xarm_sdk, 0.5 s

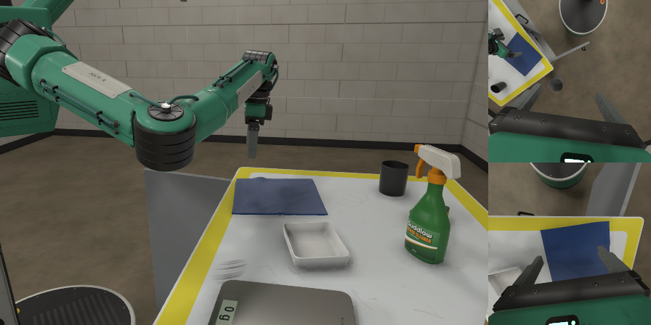R 541 -423 499, -5 8 -100, 56 82 3, 110. L 576 -61 900, 0 0 -100, 0 100 0, 110. Camera 1 -1155 763, 55 77 -32, 82 -58 0
right.set_servo_cartesian([540.8, -423.0, 499.4, 178.1, -4.8, 145.7])
right.set_gripper_position(850)
left.set_servo_cartesian([575.7, -61.4, 899.7, 179.9, -0.1, -179.9])
left.set_gripper_position(850)

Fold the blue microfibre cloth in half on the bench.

right.set_servo_cartesian([580.5, -341.9, 469.7, 179.7, -1.1, 143.6])
left.set_servo_cartesian([575.5, -61.3, 899.8, 180.0, -0.1, -179.9])
